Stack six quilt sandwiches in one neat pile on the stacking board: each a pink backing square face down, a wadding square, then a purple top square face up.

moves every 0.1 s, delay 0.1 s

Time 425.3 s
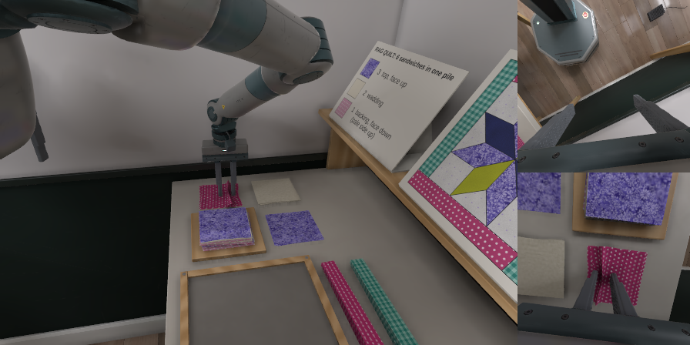C531 R478650467499600500401499488028e520532413 L349605442500600499401501516128e282568401

R500499499500500500490
hold
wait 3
R500500499500500500491
hold
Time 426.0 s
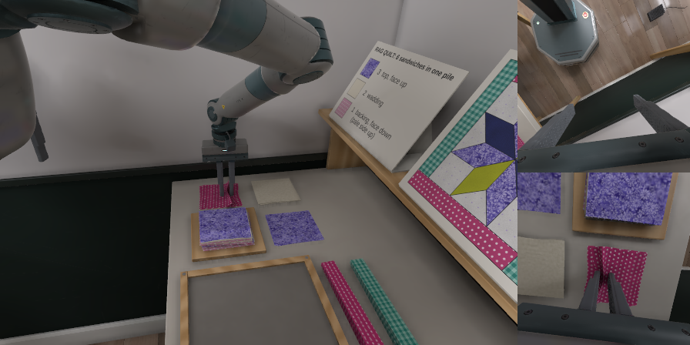C531 R478650467499600500401499488007e520532413 L349605442500600499401501516128e282568401

hold
R500499499
R500499499500500500495
hold
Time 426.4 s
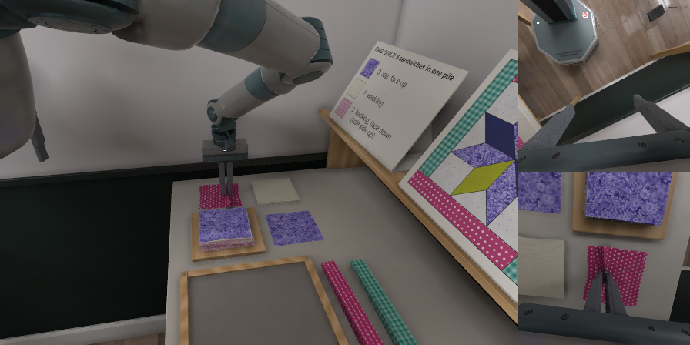C531 R478650467499600500401500488002e520533413 L349605442500600499401501516128e282568401

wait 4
R500489497
R499478496501499500500
R498466496
R496458497
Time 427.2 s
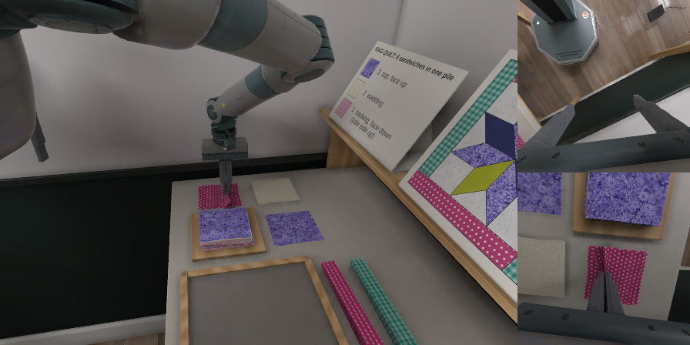C531 R478647467500600501401500488002e522529412 L349605442500600499401501516128e282568401

R494455498
R491453498
R489457497
R490462497
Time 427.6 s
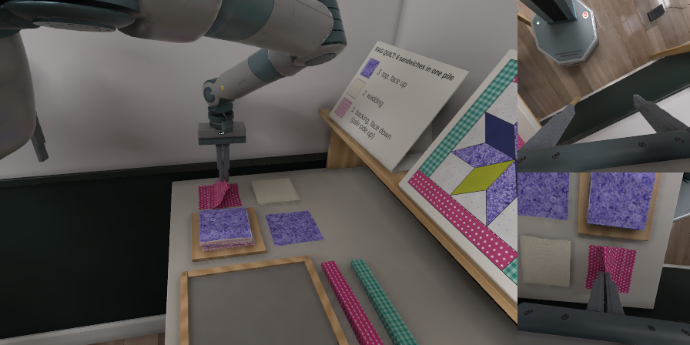C531 R476633467499600501401500487002e526521412 L349605442500600499401501516128e282568401

R493474497
hold
hold
hold
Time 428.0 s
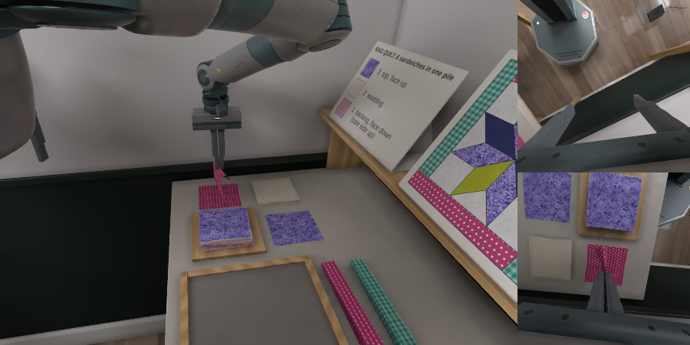C531 R473625466500600501401500487002e527517413 L349605442500600499401501516128e282568401

hold
hold
hold
hold
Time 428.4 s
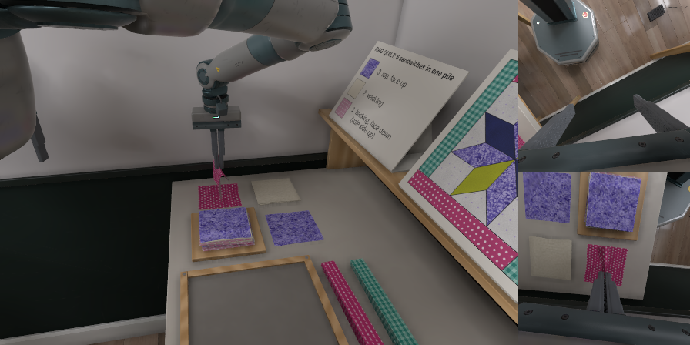C531 R473625466499600501401500487002e527517413 L349605442500600499401501516128e282568401

hold
hold
hold
hold
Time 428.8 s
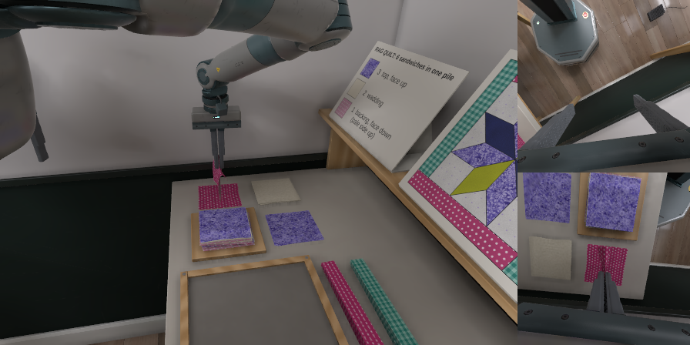C531 R473625466499600501401500487002e527517413 L349605442500600499401501516128e282568401

hold
hold
hold
hold
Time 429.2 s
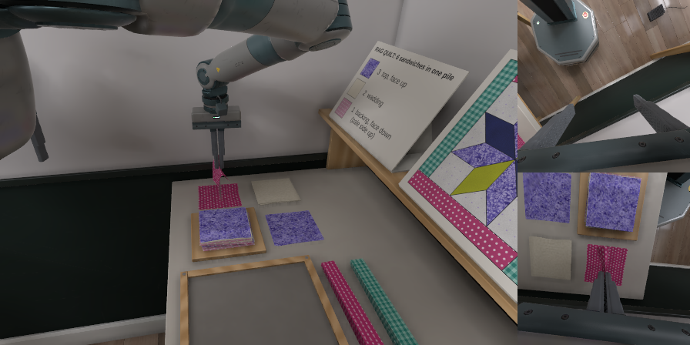C531 R473625466499600501401500487002e527517413 L349605442500600499401501516128e282568401

hold
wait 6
R503492492
R506484484
R510478475
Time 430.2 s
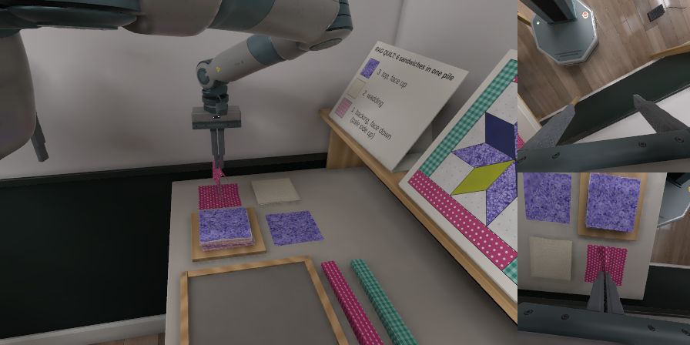C531 R474623465500600501401500487002e528516412 L349605442500600499401501516128e282568401

R514478468
R518483463
R521490459
R525495456e530492470
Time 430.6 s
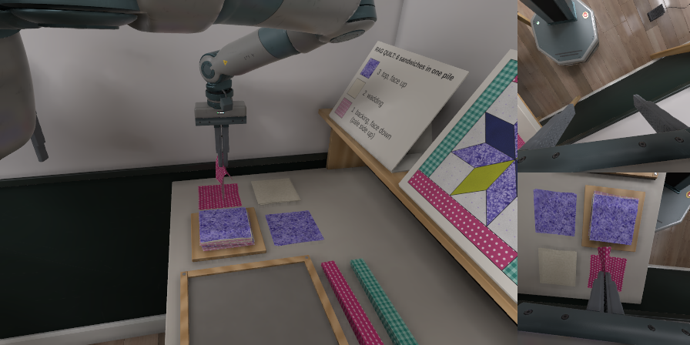C531 R479618454500600501401500487002e537512404 L349605442501600499401501516128e282568401

R528497453499499500500
R529498452
R529498451499498500500
R526500454
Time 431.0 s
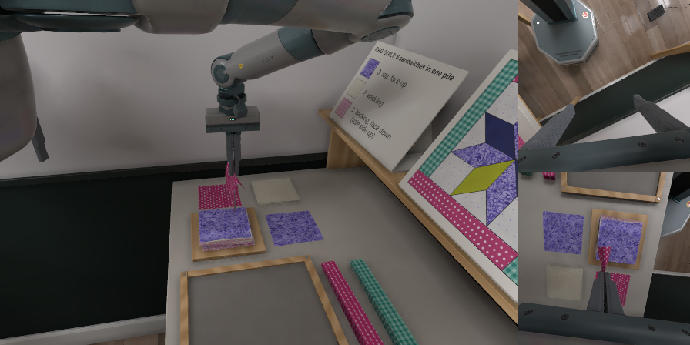C531 R488617440500600501401500486002e547510393 L350605442500600499401501516128e282568402

R523501457
R519506462
R515509467
R509508477
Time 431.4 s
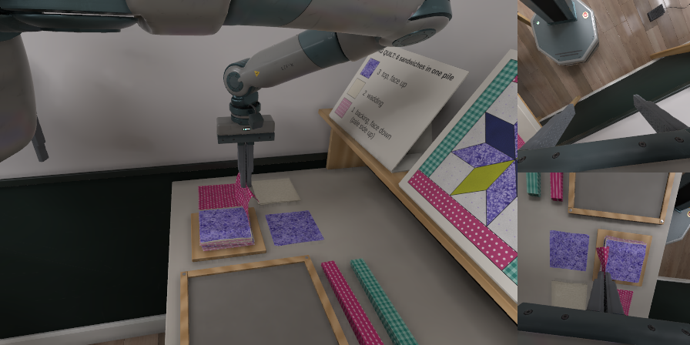C531 R495619428499600501401500485002e554510382 L350604442500600499401501516128e282568402

hold
hold
hold
hold
hold
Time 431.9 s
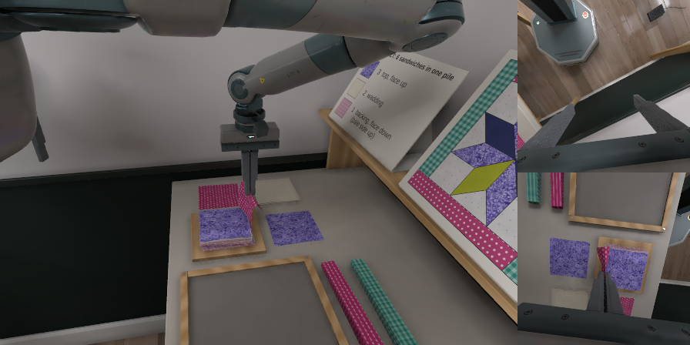C531 R496620425499600500401500485002e555511380 L350604442500600499401501516128e282568402

hold
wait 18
R502501501501505501500
R503503502501509501500e499500500
R502506502500511501500
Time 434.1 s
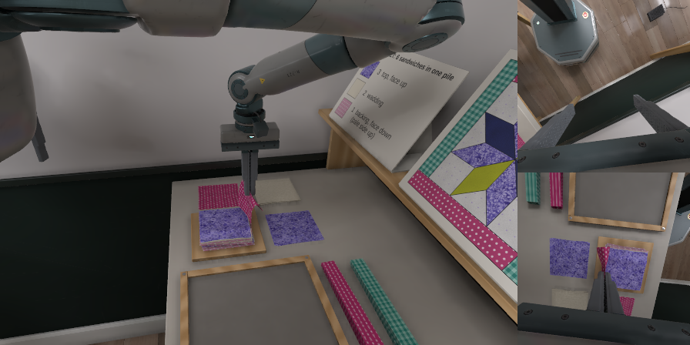C531 R496620425499600501401499489002e556511380 L350604442500600499401501516128e282568402

R499508501500509500500
R493510499
R488510499501501499500
R483513498501498497500
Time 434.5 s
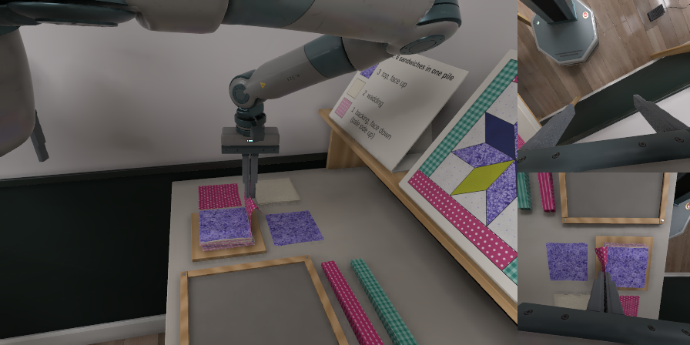C531 R495623426499600501400499496002e554513381 L350605442500600499401501516128e282568401

R480518497501497494500
R477522496501496490500
R475524495501495487500
R473524495501495485500
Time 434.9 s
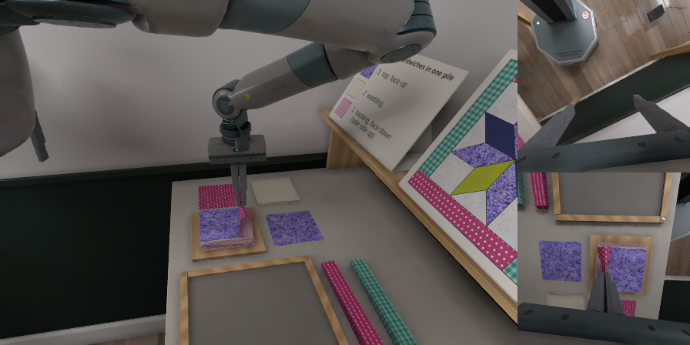C531 R489630425507600502401507493002e548519390 L350604442500600499401500516128e282568401

R473522495502495484500
R475519495502495484500
R477516496502496484500
R481513497502497487500
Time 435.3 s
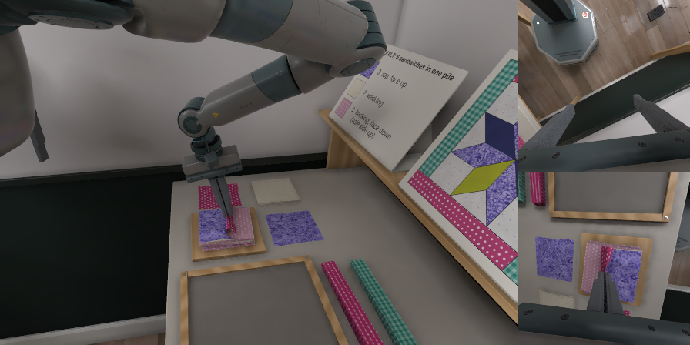C531 R481637423524597504404524488002e535527402 L349605442500600499401500516128e282568401

R485509497502498490500
R490506498
R494503498
hold
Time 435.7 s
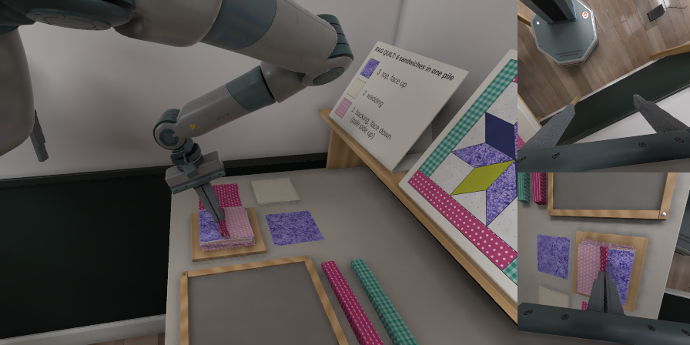C531 R477639423532594506407533487002e527532407 L349605442500600499401501516128e282568401

hold
hold
R499500499500502499500
R499500499500503499500
R499500499500505500500
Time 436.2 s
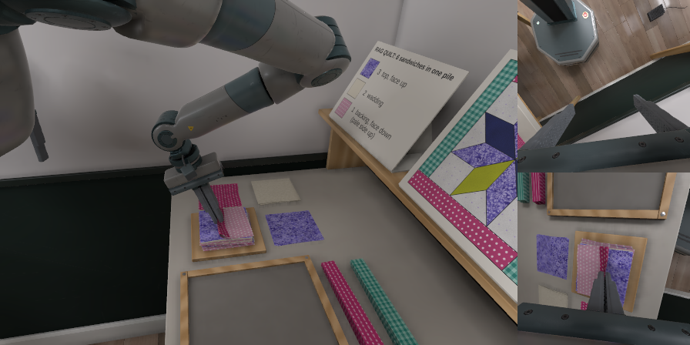C531 R477640423533594506407533487002e526532408 L349605442500600499401501516128e282568401

R499499499500506500500
R499499499500506500500
R499499500500505500500
R499500500500504500500
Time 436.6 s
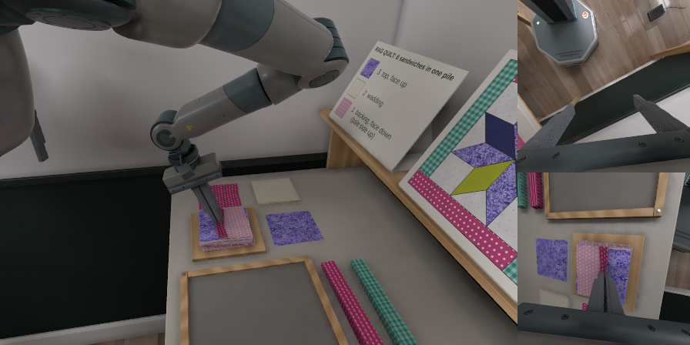C531 R476640423533594504406533493002e525533408 L349605442500600499401501516128e282568401

hold
hold
R501499499
hold
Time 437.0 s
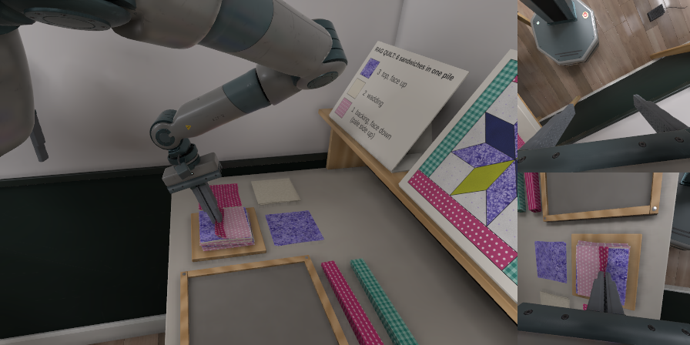C531 R476640423533594503406533495002e525533408 L349605442500600499401501516128e282568401

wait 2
R501499499500500500515
R503499499500500500514
R505498499
R508497499500500500514
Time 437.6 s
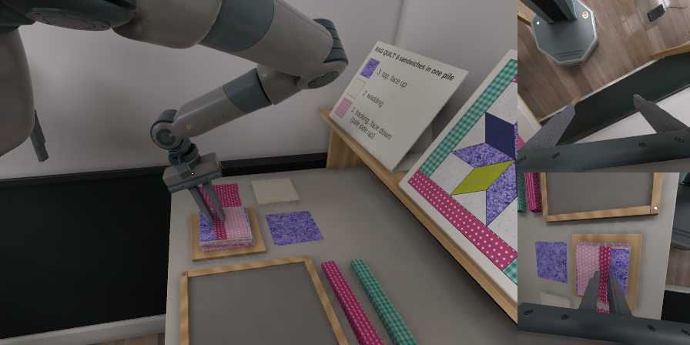C531 R476640423533594503406533495016e526533408 L349605442500600499401501516128e282568401

R509496500
R509496500500500500513
R508497500
R506498499500500501505
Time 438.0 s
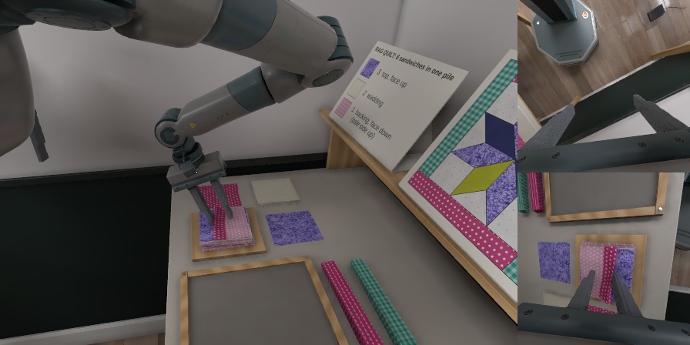C531 R479639423533594503406533495038e528531407 L349605442500600499401501516128e282568401

R501498499500498506500
R497499500499497511505
R493501500498495517500
R492503500498495520506
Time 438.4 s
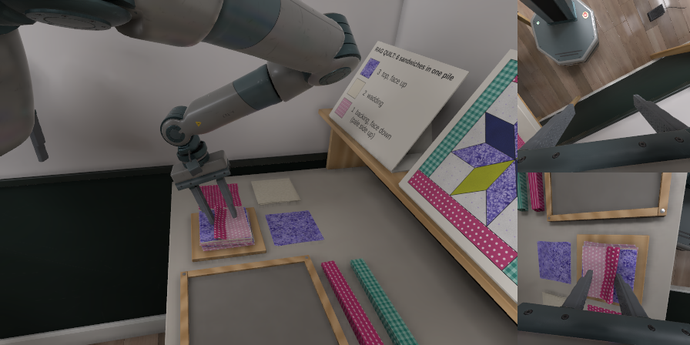C531 R479638423527596503404527493048e533530403 L349605442501600499401501516128e282568401

R491505501498494522500
R491506501498494521500e524493478
R494505501499495516500
hold
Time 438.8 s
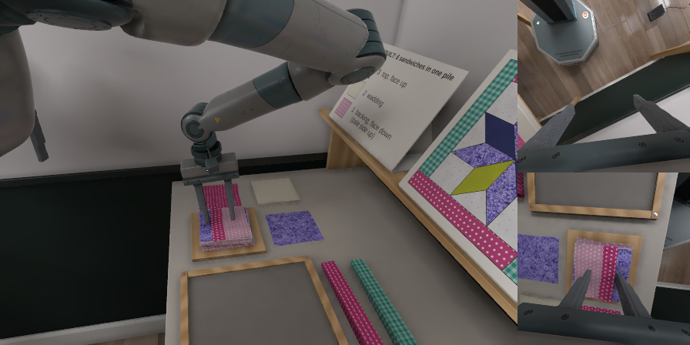C531 R477640423505600501401505486054e540528396 L350605442500600499401501516128e282568401

hold
R499499499
hold
hold
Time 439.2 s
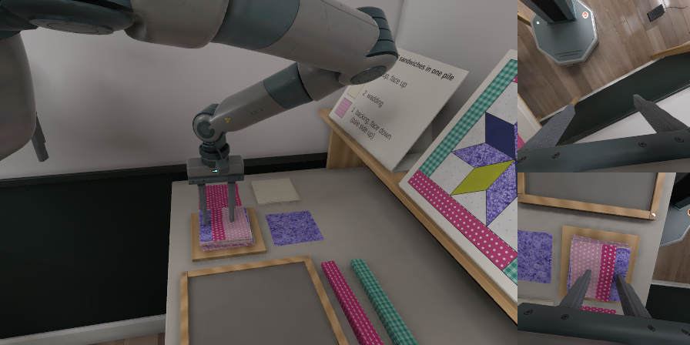C531 R476641424499600501401499485054e542527395 L349605442500600499401501516128e282568401

hold
R499498499500501500492
R499497499500501500482
hold
R499497499
